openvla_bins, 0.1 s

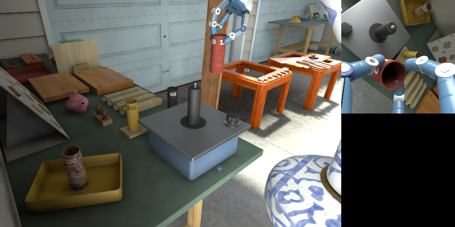R 139 -233 674, -53 85 8, -79 -52 32, 38, tips 0 -31 147, 17 10 143, -25 17 146. Camera 357, 0 -88 -47

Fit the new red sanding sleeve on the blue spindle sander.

117 132 114 128 128 128 37 128 128 128 130 129 129 126 128 129
